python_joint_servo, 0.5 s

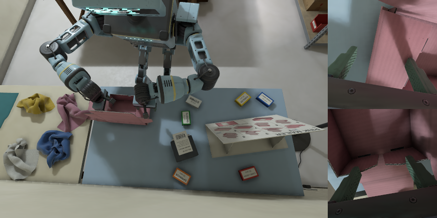R joints 131 30 -94 94 95 -89 -33, 547 -134 84, 1 -1 -100, 99 11 1, 79. L joints 127 29 -88 98 95 -90 75, 523 99 95, 1 -6 -100, 11 -99 7, 85. Torso joints 306. Base. Camera 810 310 980, -32 -12 -94, -19 98 -6
right.servo_j([2.278, 0.530, -1.646, 1.641, 1.661, -1.550, -0.577])
right.gripper.move(0.079)
left.servo_j([2.219, 0.510, -1.529, 1.710, 1.652, -1.572, 1.311])
left.gripper.move(0.085)
torso.move(0.306)
base.move(0.000, 0.000, 0.000)

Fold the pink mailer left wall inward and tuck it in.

right.servo_j([2.257, 0.526, -1.659, 1.630, 1.655, -1.539, -0.587])
right.gripper.move(0.080)
left.servo_j([2.187, 0.445, -1.572, 1.667, 1.612, -1.531, 1.325])
left.gripper.move(0.056)
torso.move(0.307)
